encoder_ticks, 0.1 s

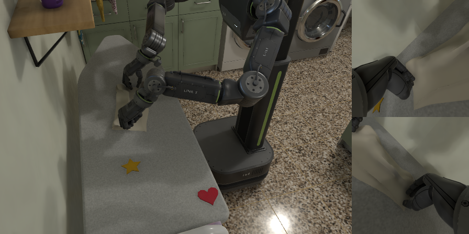R joints 83 -4 -99 70 -132 73 -96, 575 122 896, 0 0 -100, 100 0 0, 15, tips 12 25 105, 18 52 105, 4 53 105, -11 53 102, -23 54 92. L joints 47 48 -39 83 47 -65 21, 626 341 895, 0 0 -100, -100 0 0, 0, tips 18 -37 67, 14 -45 106, 5 -37 63, -9 -34 56, -19 -32 51. Torso joints 710. Camera 656 1025 1563, -20 -70 -69, -96 28 -1
2989,2004,926,2843,550,2876,957,15,12,25,105,18,52,105,4,53,105,-11,53,102,-23,54,92,2579,2592,1599,2990,2588,1303,2290,0,18,-37,67,14,-45,106,5,-37,63,-9,-34,56,-19,-32,51,710

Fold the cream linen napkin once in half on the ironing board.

3021,2022,945,2885,573,2907,955,15,12,26,105,17,53,105,4,53,105,-11,53,102,-23,54,92,2598,2611,1611,3018,2606,1266,2291,0,17,-37,67,14,-44,105,5,-36,63,-9,-33,56,-19,-32,51,711
